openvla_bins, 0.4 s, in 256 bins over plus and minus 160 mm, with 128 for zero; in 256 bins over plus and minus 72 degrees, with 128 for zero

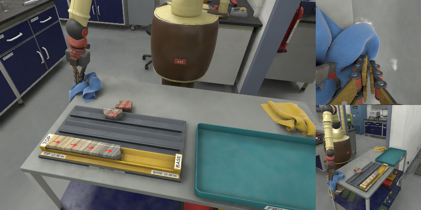R -389 -112 959, -25 69 68, -95 -30 -4, 2. Base. Camera 583, 3 -74 -67

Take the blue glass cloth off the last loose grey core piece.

137 122 120 126 136 119 0 128 128 128
